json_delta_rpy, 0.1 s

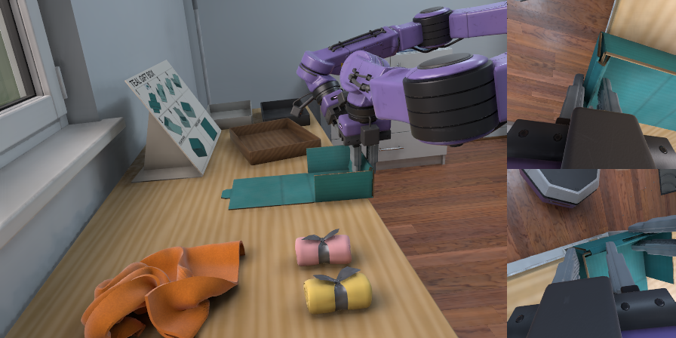R 513 -86 848, -46 34 -82, -26 83 49, 38. L 474 14 828, 4 -18 -98, 91 41 -3, 22. Base. Camera 364 884 1172, 36 -86 -35, -93 -35 -11

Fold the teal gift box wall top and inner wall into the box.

{"right": {"position": {"x": -0.6, "y": -0.3, "z": -0.4}, "grip": 0.40}, "left": {"grip": 0.22}}
